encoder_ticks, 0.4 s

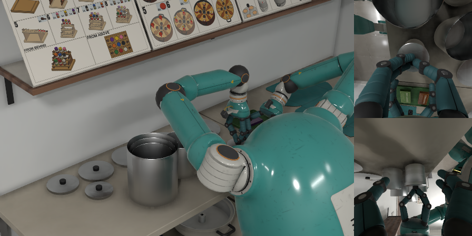R joints 61 115 -56 121 -20 50 -9, 374 -262 79, 0 77 -64, -100 0 0, 100, tips 0 -59 145, 12 58 147, -12 58 147. L joints 132 16 -79 85 -74 87 96, 371 -162 104, -7 0 -100, 100 -1 -7, 0, tips 0 8 142, 12 -4 143, -12 -12 146. Torso joints 361. Base. Camera -751 1185 1110, 64 -60 -47, -68 -73 1
2741,3355,1415,3428,1817,2618,1946,100,0,-59,145,12,58,147,-12,58,147,3545,2233,1155,3018,1201,3034,3144,0,0,8,142,12,-4,143,-12,-12,146,361,0,0,2048

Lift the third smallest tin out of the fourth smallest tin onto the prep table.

2741,3355,1415,3428,1817,2618,1946,101,0,-59,145,12,58,147,-12,58,147,3539,2230,1150,3018,1195,3028,3144,0,0,-9,132,12,8,137,-12,4,138,361,0,0,2048
